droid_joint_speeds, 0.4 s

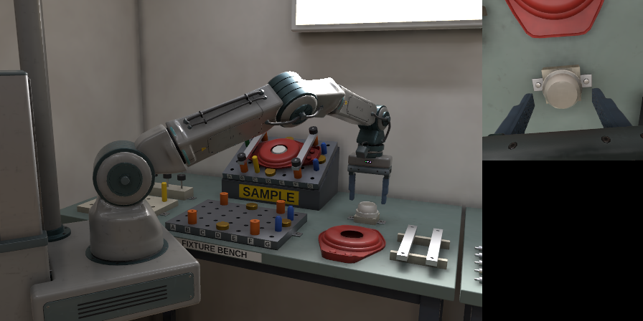R joints 11 65 40 51 -38 74 -17, 745 61 68, -1 0 -100, -62 79 0, 76. Torso joints 499. Base. Camera -140 -925 455, 44 87 -22, 90 -45 0

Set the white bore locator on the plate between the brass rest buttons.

[0.00, 0.05, -0.03, 0.03, -0.01, -0.08, 0.01, 0.31, 0.000, 0.000, 0.000, 0.000]
